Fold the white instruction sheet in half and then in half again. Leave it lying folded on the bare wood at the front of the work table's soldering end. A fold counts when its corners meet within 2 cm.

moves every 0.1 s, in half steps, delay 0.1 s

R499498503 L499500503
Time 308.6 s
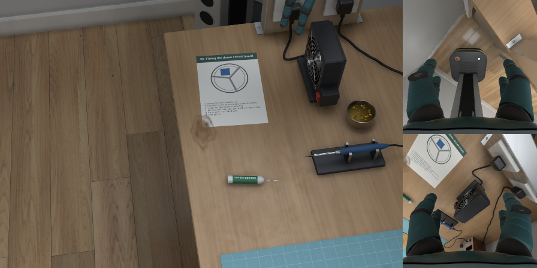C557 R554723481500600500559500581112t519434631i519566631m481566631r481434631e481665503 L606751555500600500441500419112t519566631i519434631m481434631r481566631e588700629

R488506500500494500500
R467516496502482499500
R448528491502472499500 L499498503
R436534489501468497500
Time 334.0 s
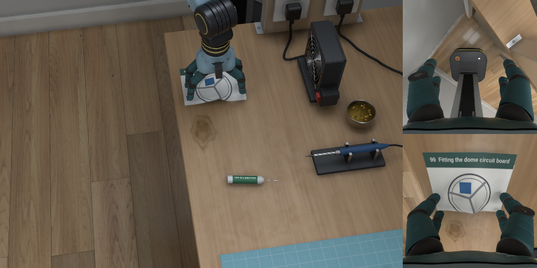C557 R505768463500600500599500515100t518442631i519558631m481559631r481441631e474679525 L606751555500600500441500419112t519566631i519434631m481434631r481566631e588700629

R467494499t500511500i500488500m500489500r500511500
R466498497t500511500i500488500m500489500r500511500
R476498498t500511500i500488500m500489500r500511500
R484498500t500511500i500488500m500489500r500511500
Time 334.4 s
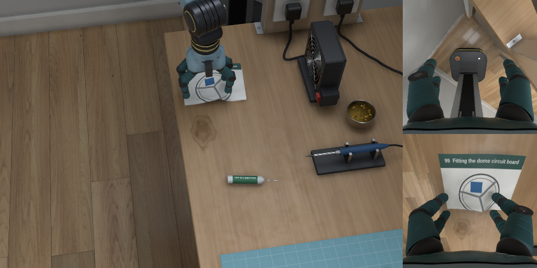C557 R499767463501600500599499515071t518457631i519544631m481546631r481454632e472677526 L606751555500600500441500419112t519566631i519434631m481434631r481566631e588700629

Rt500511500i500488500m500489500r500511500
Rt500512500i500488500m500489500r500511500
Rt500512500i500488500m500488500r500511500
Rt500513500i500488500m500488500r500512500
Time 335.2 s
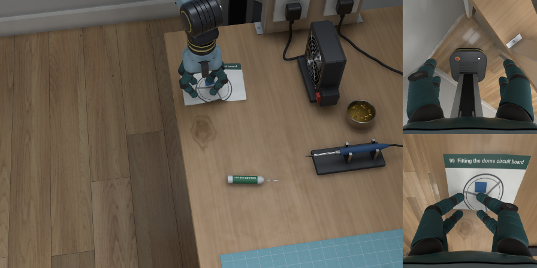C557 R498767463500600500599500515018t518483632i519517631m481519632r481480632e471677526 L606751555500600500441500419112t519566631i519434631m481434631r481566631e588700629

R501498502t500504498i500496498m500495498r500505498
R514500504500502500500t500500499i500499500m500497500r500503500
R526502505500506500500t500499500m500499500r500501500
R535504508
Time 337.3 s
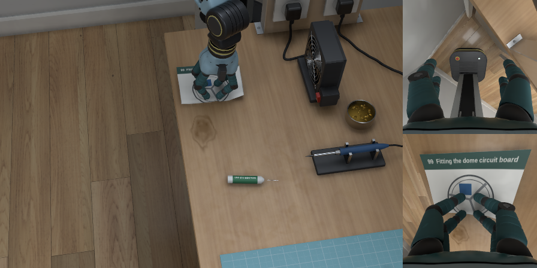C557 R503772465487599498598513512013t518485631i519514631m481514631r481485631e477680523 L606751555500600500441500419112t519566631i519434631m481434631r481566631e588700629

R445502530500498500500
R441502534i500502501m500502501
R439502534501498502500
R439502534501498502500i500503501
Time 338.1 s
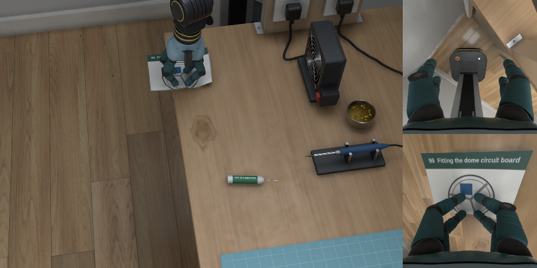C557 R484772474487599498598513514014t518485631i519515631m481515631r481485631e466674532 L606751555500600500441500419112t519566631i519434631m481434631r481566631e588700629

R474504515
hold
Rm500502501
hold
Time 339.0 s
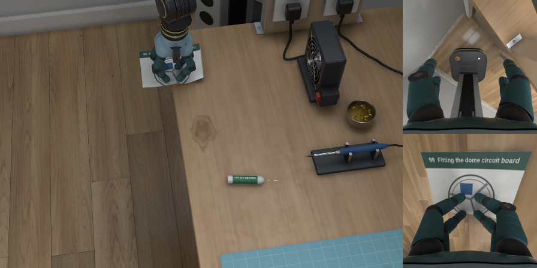C557 R480772477494600500599506515015t518485631i519516631m481514631r481485631e463672535 L606751555500600500441500419112t519566631i519434631m481434631r481566631e588700629

R487508514509498464500
R489510509508500463500
R490510503507502461500i500500501m500503501
R492510502507502461500
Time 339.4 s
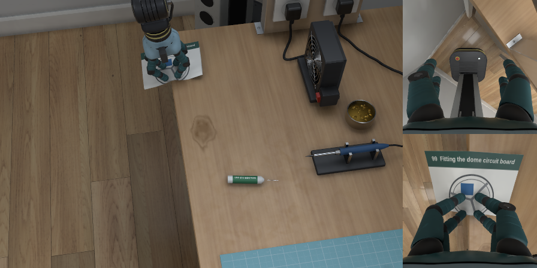C557 R479773479516599505597483516015t518485631i519516632m481515631r481485631e463672537 L606751555500600500441500419112t519566631i519434631m481434631r481566631e588700629

R492510502507500461500i500499500
R495510503506500462500
R497510502507500464500m500501501
R497508502505502465500i500498499
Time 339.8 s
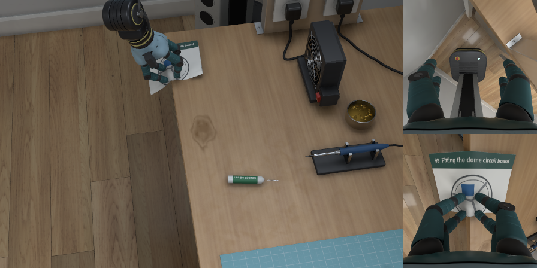C557 R478774479540591509590460514016t518485631i519517632m481517631r481485631e467677535 L606751555500600500441500419112t519566631i519434631m481434631r481566631e588700629

R497508502505502469500m500500501
R497508499504500472500i500498499
R501504502504500479500m500499500
Ri500497499m500497500
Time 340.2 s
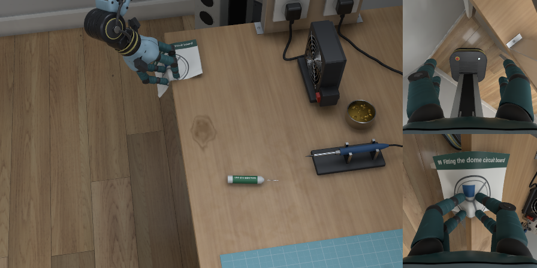C557 R477775479555583511582444512016t518485631i519517632m481518632r481485631e476680524 L606750555500600500441500419112t519566631i519434631m481434631r481566631e588700629

R504500502501500497500i500497499
Ri500497499
Rm500497499
Rm500496499
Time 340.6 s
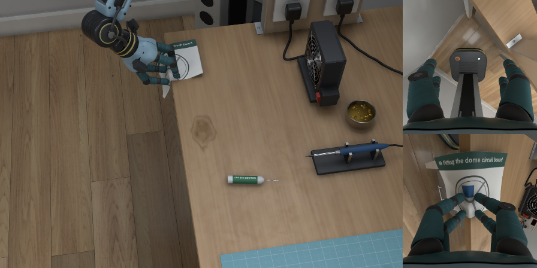C557 R477775479559580512579440512014t518485631i519515631m481517632r481485631e482680516 L606751555500600500441500419112t519566631i519434631m481434631r481566631e588700629

R499502498499500505500i500498499
R500498500498500513500m500496499
R502496503496500521500
R504492507495500531500m500495499
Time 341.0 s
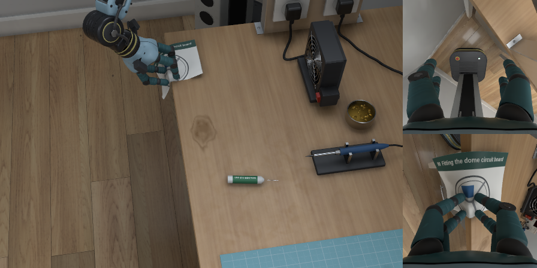C557 R477775479556582512581443512014t518485631i519515631m481517632r481485631e479680520 L606751555500600500441500419112t519566631i519434631m481434631r481566631e588700629

R506492506493500536500m500494498
R507492505492500542500
R510492506490500543500m500494498
R510492506490500543500i500501501
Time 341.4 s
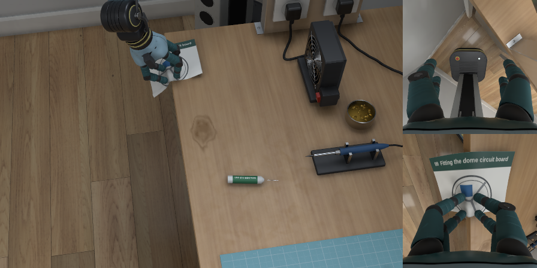C557 R478774479535593509592464514013t518485631i519514630m481516631r481485631e467676534 L606751555500600500441500419112t519566631i519434631m481434631r481566631e588700629

R509494504490498543500m500494499e476470510
R511494503491498544500m500495499
R513494502491500544500
R517496502491500544500i500501500
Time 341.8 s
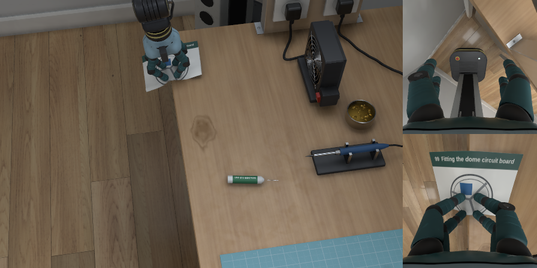C557 R479773480509600503598490517013t518485631i519514631m481512630r481485631e462670536 L606751555500600500441500419112t519566631i519434631m481434631r481566631e588700629

R523496500491500544500m500499500
R533496497490498543500m500501501
R540496493492500542500i500504501m500503501
R550496490492500537500m500504501
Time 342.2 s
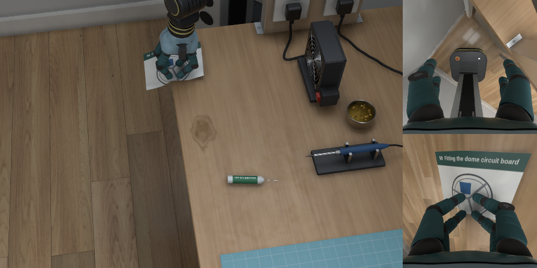C557 R482772479483598498597517517011t518485631i519512630m481510630r481485631e462669533 L606751555500600500441500419112t519566631i519434631m481434631r481566631e588700629

R557496487491500536500i500505502m500505501
R565496485492500530500i500505502
R571496482494500525500i500505502m500505502
R569498483497500515500i500506502
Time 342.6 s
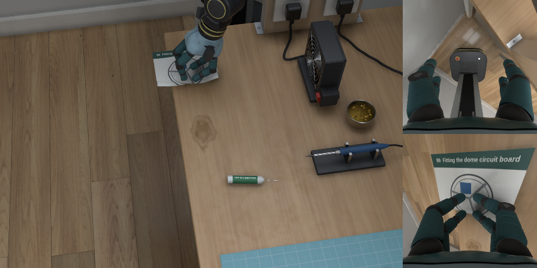C557 R492771477463593494591538515012t518485631i519513630m481513630r481485631e469675526 L606751555500600500441500419112t519566631i519434631m481434631r481566631e588700629

R564498483e545524469
R553500488m500504501e532512472
R539500491e523502475
R525490495501500495500i500505502m500504501e504492484
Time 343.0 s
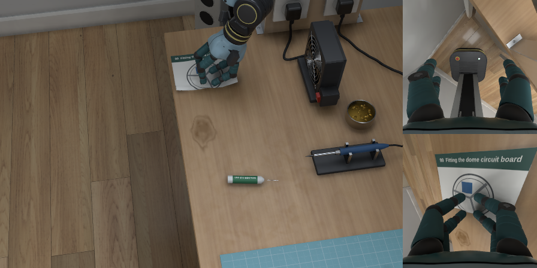C557 R502771474458590493589543515014t518485631i519515631m481514631r481485631e477680521 L606751555500600500441500419112t519566631i519434631m481434631r481566631e588700629

R513478499502500487500m500504501
R504464502503500477500m500501500
R497454502505500469500t500497500i500502499m500502500r500496500
R489452502506500462500t500487500i500510499m500511500r500487500
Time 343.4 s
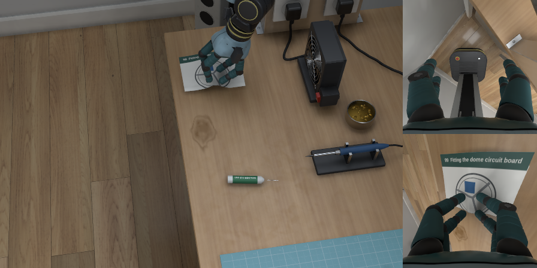C557 R505767473466594494593534516018t518485631i519519633m481517632r481485631e475677519 L606751555500600500441500419112t519566631i519434631m481434631r481566631e588700629

R484454500506500459500t500496500i500499499m500501500r500497500
R481464499508500458500t500488499i500510499m500511499r500488499
R481474499506500459500t500483499i500517499m500518499r500482499
R487484498503500470500t500483500
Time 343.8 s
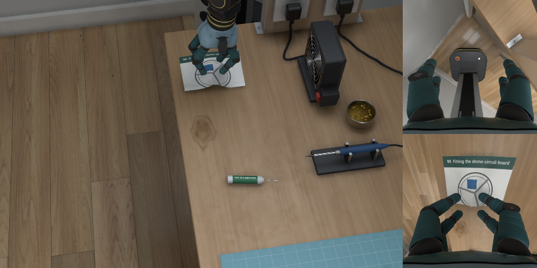C557 R503760473490600499598510517034t518474631i519525632m481525632r481476631e466669524 L606751555500600500441500419112t519566631i519434631m481434631r481566631e588700629

Rr500487500
hold
hold
R499498503t500499500
R499500503t500496500i500504500m500503500r500496500
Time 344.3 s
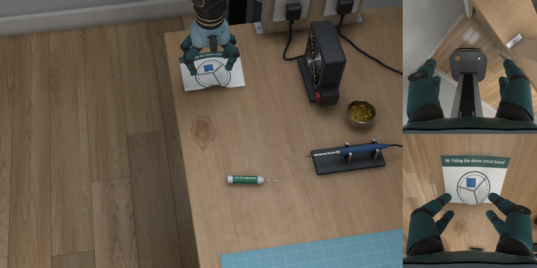C557 R502758473500600500599500517064t518460631i519540631m481540631r481460631e463667528 L606751555500600500441500419112t519566631i519434631m481434631r481566631e588700629

R502510503500504500500t500492500i500508500m500508500r500492500
R507524505500506500500
R509536504500508500500
R507538505
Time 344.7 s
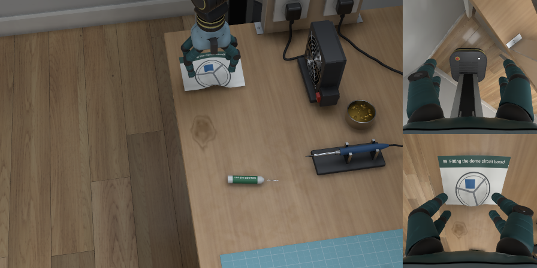C557 R503761473500600500599500515077t518453631i519546631m481547631r481454631e463668527 L606751555500600500441500419112t519566631i519434631m481434631r481566631e588700629

R506538503
R505534504
R504530502
R501524502
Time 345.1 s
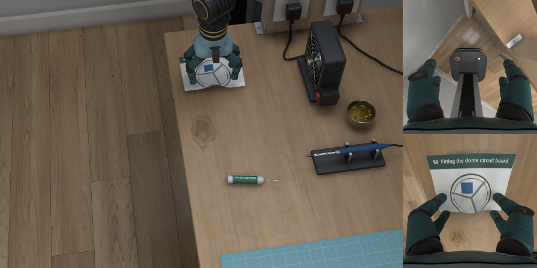C557 R504768473500600500599500513079t518452631i519548631m481548631r481452631e467672527 L606751555500600500441500419112t519566631i519434631m481434631r481566631e588700629

R499520503
R499518503
R499512503
hold
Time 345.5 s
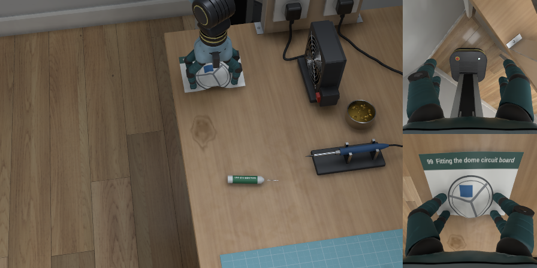C557 R504772473500600500599500513079t518452631i519548631m481548631r481452631e468674526 L606751555500600500441500419112t519566631i519434631m481434631r481566631e588700629

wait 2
R499502503
Rt500505500i500495500m500495500r500504500
R499504503
Ri500494500m500495500r500505500
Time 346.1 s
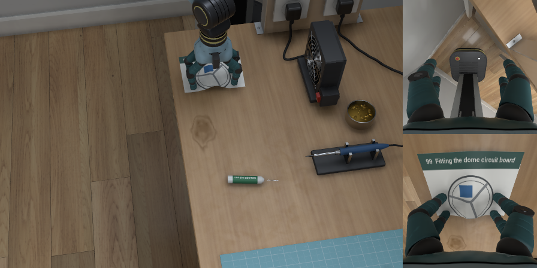C557 R504772473500600500599500513079t518452631i519547631m481548631r481452631e469675526 L606751555500600500441500419112t519566631i519434631m481434631r481566631e588700629

Rt500505500i500494500m500494500r500505500
Rt500505500i500494500m500494500r500505500
Rt500505500i500494500m500494500r500505500
Rt500501500i500498500m500498500r500501500
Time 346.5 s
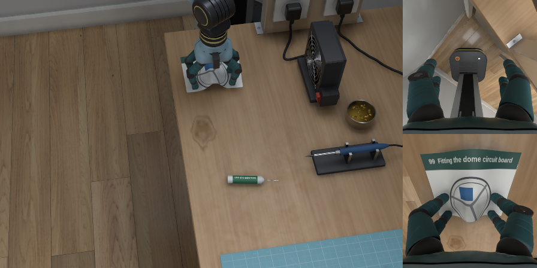C557 R504772473500600500599500513070t518457631i519543631m481542631r481457631e469675526 L606751555500600500441500419112t519566631i519434631m481434631r481566631e588700629

Rt500505500i500492500m500493500r500507500
Rt500506500i500491500m500492500r500508500
hold
Rt500506500i500492500m500493500r500508500
R499504503t500505500m500495500
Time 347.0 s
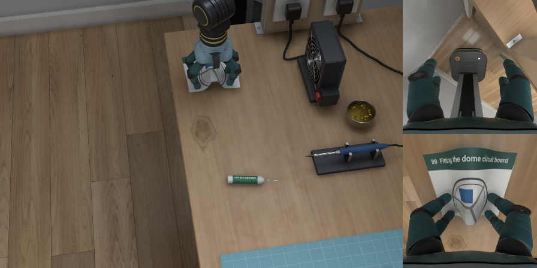C557 R504772473500600500599500513059t518461631i519537630m481536631r481463631e469675526 L606751555500600500441500419112t519566631i519434631m481434631r481566631e588700629

Rr500504500
Rt500503500r500503500
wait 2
R499500503i500498500m500499500r500501500
R499496503t500501500i500499500
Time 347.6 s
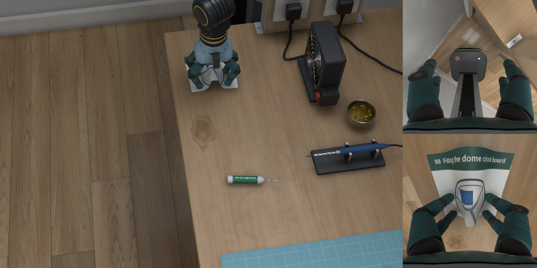C557 R504772473500600500599500513052t518465631i519533630m481532631r481467631e469675526 L606751555500600500441500419112t519566631i519434631m481434631r481566631e588700629

R499492503t500504500i500494500m500494500r500506500
R499488503t500505499i500493499m500493499r500507499
R499486503m500493499r500507499
R499486503t500505499i500494499m500494499r500507499
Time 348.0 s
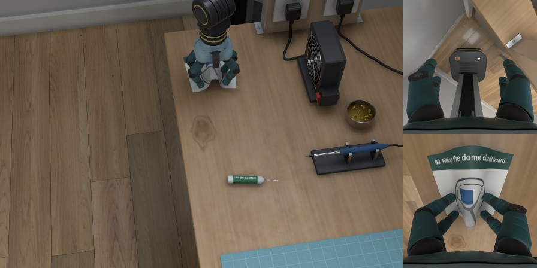C557 R504771473500600500599500513044t518469630i519529630m481527630r481471631e468674527 L606751555500600500441500419112t519566631i519434631m481434631r481566631e588700629

R501486502t500504500i500495500m500495500
R501488502t500504500i500495500m500496500r500504500
R501490502t500504500i500496500m500496500r500504500
R499492503t500504500i500496500m500496500r500504500
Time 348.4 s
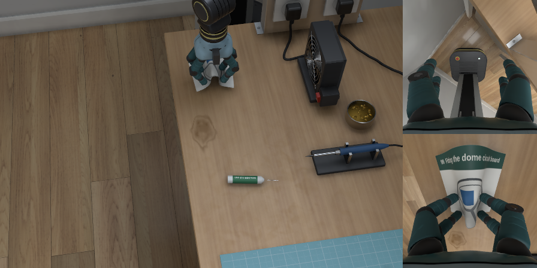C557 R504769473500600500599500513034t518474630i519524630m481522630r481477630e467673527 L606751555500600500441500419112t519566631i519434631m481434631r481566631e588700629

R499492503i500496500r500504500
R499492503t500503500i500496500m500497500
Rt500503500r500502500
Rt500502500
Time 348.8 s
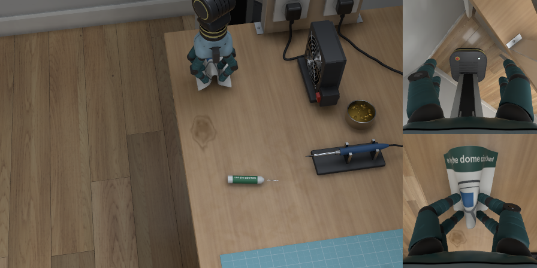C557 R504768473500600500599500513027t518477630i519520630m481518630r481481630e467672527 L606751555500600500441500419112t519566631i519434631m481434631r481566631e588700629

hold
Rt500500501i500500501m500501501r500499501
Ri500501501
Rt500501500i500499500m500499500r500501500
R500494500t500504499i500495499m500495499r500505499
R500490500
R499486503i500495499
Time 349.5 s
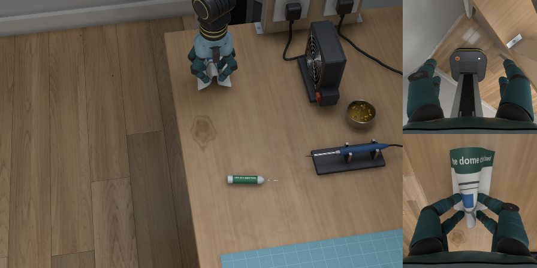C557 R504767473500600500599500513022t518480630i519518630m481516630r481483630e467672527 L606751555500600500441500419112t519566631i519434631m481434631r481566631e588700629

R499486503t500503500i500496499m500497499r500503499
R499484503m500497499r500503499
R501484502t500503500
R499484503i500497500m500497500r500503500
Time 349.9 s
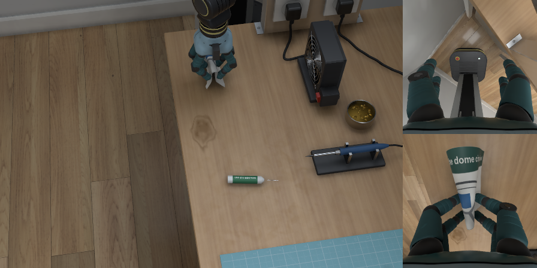C557 R504765473500600500599500513015t518483630i519514629m481512629r481486629e466671527 L606751555500600500441500419112t519566631i519434631m481434631r481566631e588700629

R499486503t500502500
R499486503t500502500m500498500r500502500
R501484502t500502500i500498500m500498500r500502500
R501486502t500502500i500497500m500498500r500502500
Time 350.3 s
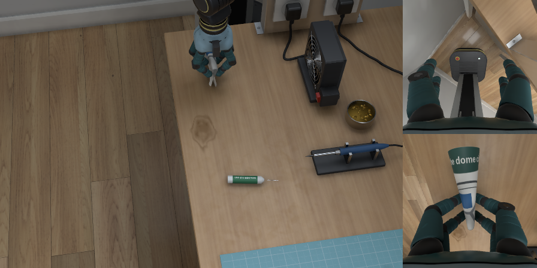C557 R504763473500600500599500513010t518485630i519512629m481510629r481489629e465670527 L606751555500600500441500419112t519566631i519434631m481434631r481566631e588700629

R499488503t500502500m500498500r500502500
R499492503t500502500m500498500r500503500
R499494503t500502499i500498499m500497499
Rt500502499i500498499r500503499
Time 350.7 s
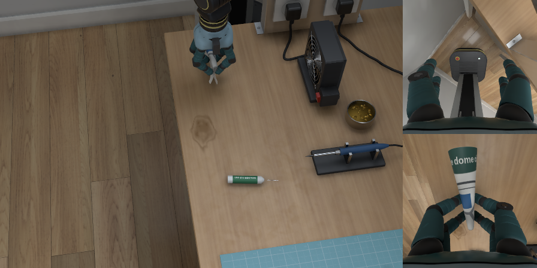C557 R504761473500600500599500513006t518488630i519509630m481508629r481491629e464669528 L606751555500600500441500419112t519566631i519434631m481434631r481566631e588700629

Ri500497499
Rt500502500
hold
Rt500501500i500499500
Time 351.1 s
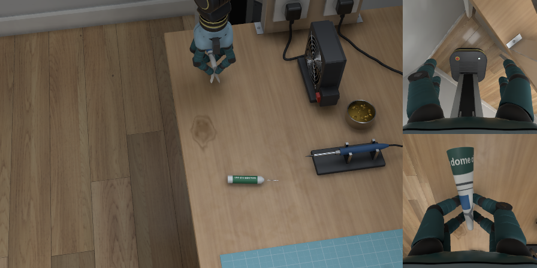C557 R504761473500600500599500513002t518490629i519507629m481508629r481491629e464669528 L606751555500600500441500419112t519566631i519434631m481434631r481566631e588700629

Rt500501500m500497500
hold
R501498502501502497500t500502500i500497499m500495499r500505499
R510500501502502487500t500508496i500488494m500486493r500514493
R520502498504500475500t500515492i500478487m500477486r500525486
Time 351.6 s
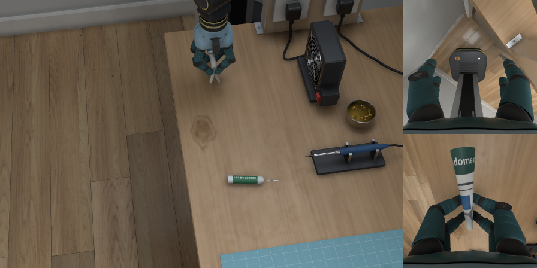C557 R504761473501600500599499512000t518490630i519507629m481507630r481491630e464669528 L606751555500600500441500419112t519566631i519434631m481434631r481566631e588700629

R526502497504500463500t500517491i500475485m500473483r500527483
R527502495504500459500
R530502496504500459500
R530504496504500459500
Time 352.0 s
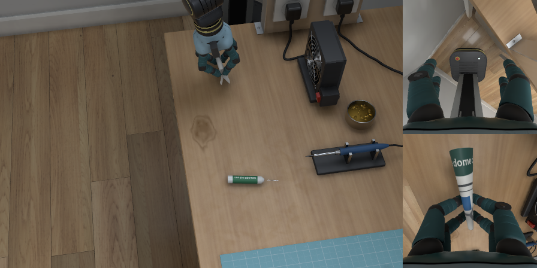C557 R509761472522598503597478512000t518491629i519506629m481507630r481491630e464671530 L606751555500600500441500419112t519566631i519434631m481434631r481566631e588700629

R525508495505500460500
R520514495505500460500
R508522493504500463500
R499528494502500468500
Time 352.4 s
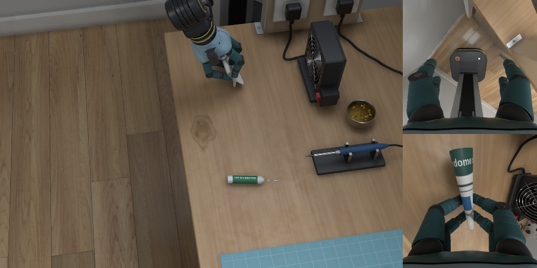C557 R514763471545589506588455511000t518491629i519506629m481507630r481491629e468676532 L606751555500600500441500419112t519566631i519434631m481434631r481566631e588700629

R487532494499500487500
R479532496498500508500
R476526498496502525500
R477518500494502534500
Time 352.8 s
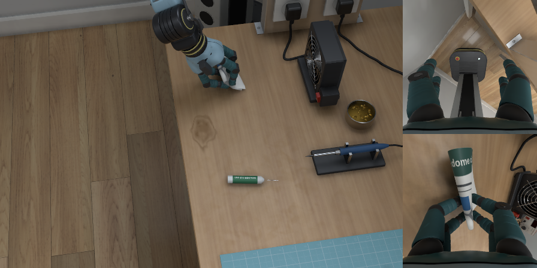C557 R512769470550586506585449511000t518491629i519506629m481507630r481492629e472681530 L606751555500600500441500419112t519566631i519434631m481434631r481566631e588700629

R484510500495500526500
R491504501497500515500
hold
hold
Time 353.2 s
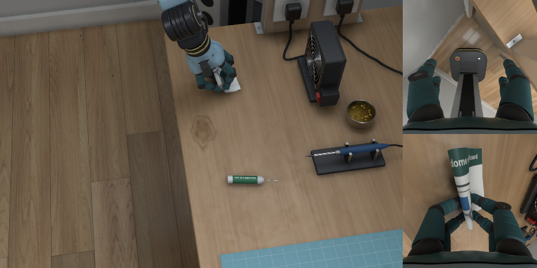C557 R509771469538592504592462512000t518491629i519506629m481507630r481491629e471678529 L606751555500600500441500419112t519566631i519434631m481434631r481566631e588700629

R501498502
Ri500476485r500527484
R497496502499500505500t500513494i500482490m500479488r500521489
R489494502499500510500t500502499i500497498m500495497r500506497
R487494501498500517500t500493501i500509502m500508501r500493501
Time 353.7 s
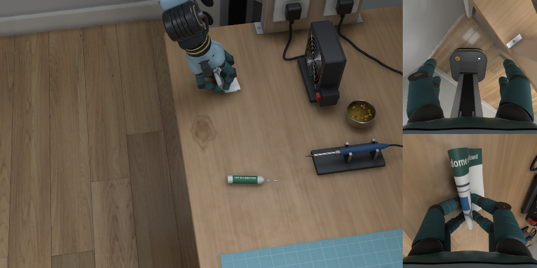C557 R509771469537593504592462511000t518491629i519506629m481507630r481491629e471678529 L606751555500600500441500419112t519566631i519434631m481434631r481566631e588700629

R489496502498500520500t500492502i500511503m500510502r500491502
R494498501498500524500t500487502i500517503m500516502r500485502
R494498501497500527500t500494501i500511501m500509501r500492501
R496500500496500528500t500493500i500509500m500508500r500492500
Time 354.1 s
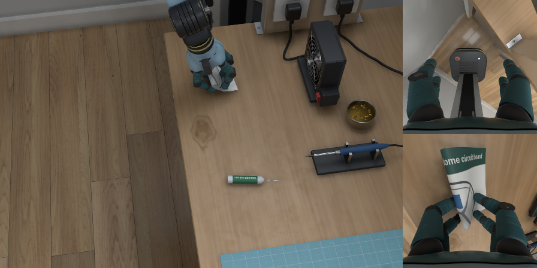C557 R506771469526597503596474512017t519483631i519516631m481515631r481484631e469676528 L606751555500600500441500419112t519566631i519434631m481434631r481566631e588700629

R494502501496500528500t500497500i500504500
R496502500496500525500t500494500i500505500m500506500r500494500
R496502500498500524500
R494500501498500520500t500494500i500506500m500507500r500494500
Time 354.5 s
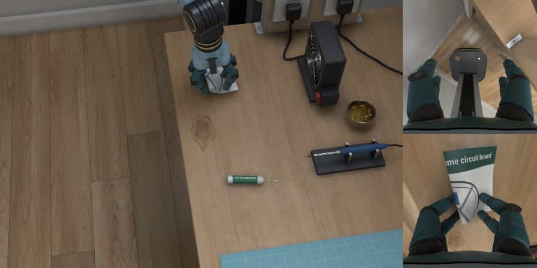C557 R505771469509600501599491512032t519476631i519524631m481523631r481476631e469674525 L606751555500600500441500419112t519566631i519434631m481434631r481566631e588700629

R492500502498500517500i500504500m500505500
R492500502496500514500t500495500i500506500m500507500r500494500
R494498501498500513500t500496500m500506500
R497498502
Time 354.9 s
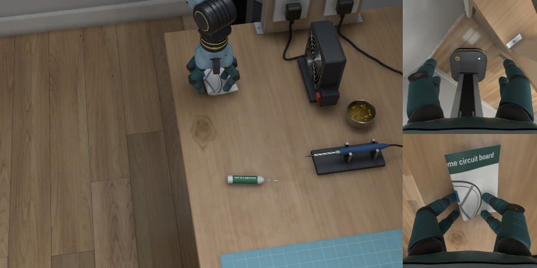C557 R504772469499600500599501512042t519471631i519529631m481529631r481471631e470674523 L606751555500600500441500419112t519566631i519434631m481434631r481566631e588700629

Ri500502500
Ri500502500m500501500
hold
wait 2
R495496503501500495500t500497500i500504500m500503500r500497500
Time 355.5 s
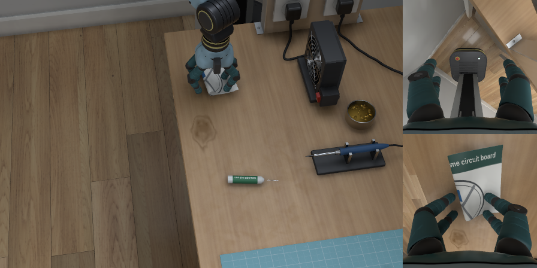C557 R503772469495600499599506512049t519467631i519533631m481533631r481468631e471674522 L606751555500600500441500419112t519566631i519434631m481434631r481566631e588700629

R491490501502500487500t500495500i500507500m500506500r500494500
R486482499t500495500i500507500
R481474499t500495500m500505500r500494500
R477468500t500496500i500504500m500504500r500495500
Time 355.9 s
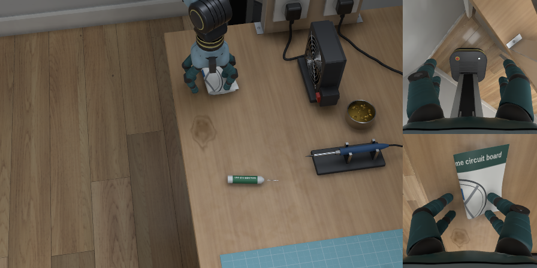C557 R502770468500600500599500512060t519463631i519539631m481538631r481463631e469673523 L606751555500600500441500419112t519566631i519434631m481434631r481566631e588700629

R474464499t500494500i500504500m500505500r500494500
R474460499t500495500i500504500m500505500r500495500
R474458499t500495500i500504500m500505500r500495500
R479454500m500503500
